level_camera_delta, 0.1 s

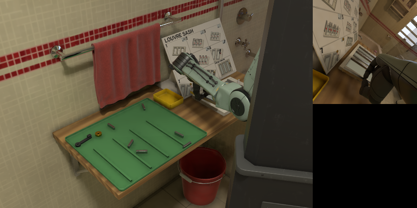R 209 770 1218, 8 100 5, 81 -10 58, 0, tips 22 44 128, 25 66 131, 8 54 76, -14 52 67. Base. Camera 832, 0 55 84, 100 0 0

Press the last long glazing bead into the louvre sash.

R532500526501501501500t501504498i501495498m500500500r500500500 B500500500
